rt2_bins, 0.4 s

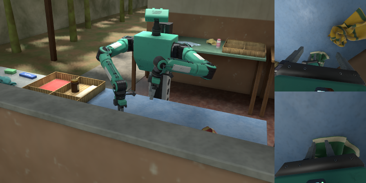R 717 17 27, -1 1 -100, 66 75 0, 31. L 674 212 203, 8 -20 -98, 92 39 0, 110. Base. Camera 2099 734 903, -84 -36 -41, -41 91 2

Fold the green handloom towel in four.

0 132 132 130 128 128 125 152 128 128 128 128 128 128 1 128 128 128
